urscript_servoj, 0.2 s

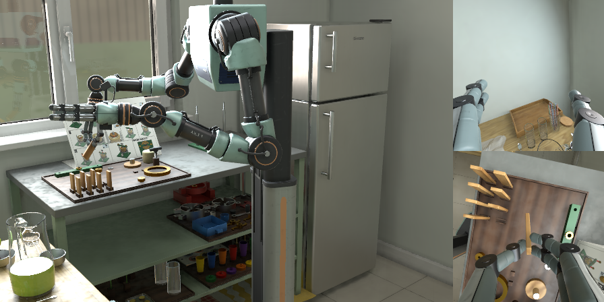R joints 8 46 87 54 -88 49, 484 -466 159, 14 14 -98, 62 -78 -3, 2, tips 0 -10 145, 12 10 146, -12 9 147. L joints -15 8 132 -3 -23 91, 553 254 415, 100 -2 8, -1 -98 -17, 126, tips 0 75 145, 12 -74 147, -12 -74 147. Torso joints 897. Base. Camera 457 1595 650, -24 -94 -26, -97 25 -1
servoj([0.1403, 0.8011, 1.5105, 0.9470, -1.5323, 0.8598]) # right
rq_move(251) # right
set_thumb([0.000, -0.010, 0.145]) # right
set_index([0.012, 0.010, 0.146]) # right
set_middle([-0.012, 0.009, 0.147]) # right
servoj([-0.2533, 0.1433, 2.3054, -0.0603, -0.3948, 1.5864]) # left
rq_move(0) # left
set_thumb([0.000, 0.075, 0.145]) # left
set_index([0.012, -0.074, 0.147]) # left
set_middle([-0.012, -0.074, 0.147]) # left
set_torso([0.897])
set_base([0.000, 0.000, 0.0000])

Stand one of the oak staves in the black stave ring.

servoj([0.1256, 0.8166, 1.5180, 0.9649, -1.5202, 0.8634]) # right
rq_move(255) # right
set_thumb([0.000, 0.010, 0.134]) # right
set_index([0.012, -0.004, 0.139]) # right
set_middle([-0.012, -0.008, 0.139]) # right
servoj([-0.2621, 0.1307, 2.3177, -0.0542, -0.3952, 1.5667]) # left
set_base([-0.021, -0.019, -0.0666])
